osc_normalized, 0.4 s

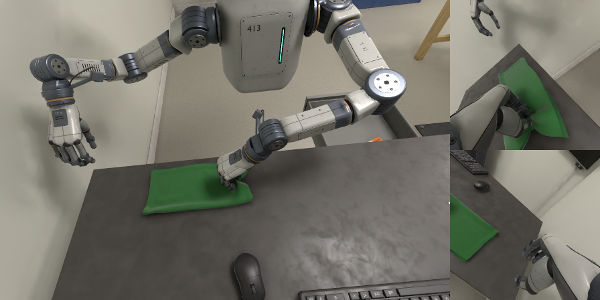R 313 -505 299, 0 0 -100, 100 8 0, 36, tips 15 21 124, 21 72 125, 4 72 125, -12 73 122, -27 75 109. L 353 -128 162, 0 0 -100, 0 100 0, 1, tips 15 -34 125, 22 -50 125, 3 -50 126, -13 -47 122, -28 -48 109. Camera 736 -127 790, -62 -2 -79, 7 99 -8

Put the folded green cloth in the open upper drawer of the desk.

[0.000, 0.000, 0.000, 0.000, 0.000, 0.000, 0.24, 0.000, 0.000, 0.000, 0.000, 0.000, 0.000, 0.000, 0.000, 0.000, 0.000, 0.000, 0.000, 0.000, 0.000, 0.000, 0.025, -0.018, 0.493, 0.000, 0.000, 0.000, 1.00, 0.000, 0.000, 0.000, 0.000, 0.000, 0.000, 0.000, 0.000, 0.000, 0.000, 0.000, 0.000, 0.000, 0.000, 0.000]
